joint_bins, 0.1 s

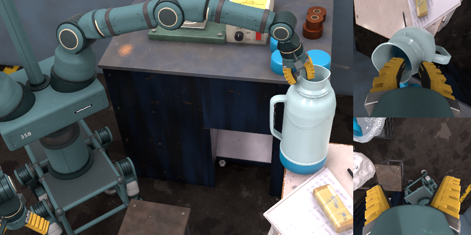R joints -9 42 -22 104 -10 33 33, 546 -241 876, 0 0 -100, -53 -85 0, 87. L joints 38 53 -7 33 -11 61 -75, 607 697 998, 25 23 -94, -54 -78 -33, 30. Torso joints 96. Camera 1429 -133 1997, -64 30 -71, 51 85 -10

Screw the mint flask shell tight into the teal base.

128 128 128 128 128 128 128 254 124 128 122 129 129 124 156 82 128
